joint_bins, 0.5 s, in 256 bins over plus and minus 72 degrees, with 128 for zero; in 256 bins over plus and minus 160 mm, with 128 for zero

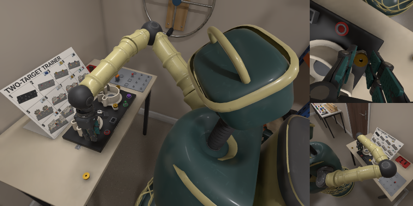R joints 114 24 79 123 -71 -78 -109, 516 72 82, 0 0 -100, -40 91 0, 30. Torso joints 420. Base. Camera 101 324 737, 31 -64 -70, -85 -51 9

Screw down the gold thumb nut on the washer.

121 129 135 128 124 121 52 67 127 128 128 128
